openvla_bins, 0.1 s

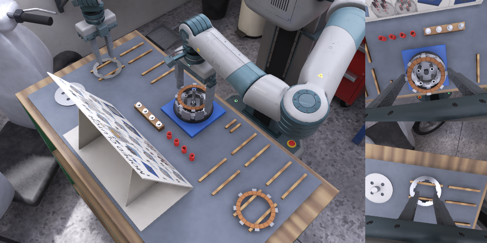R -283 -236 1210, 1 59 81, 75 -53 39, 40. L 36 -84 1070, 1 60 80, -67 -60 45, 121. Camera 909, -1 -59 -81

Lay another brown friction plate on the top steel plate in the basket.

128 128 128 128 128 128 79 128 129 129 128 128 127 239
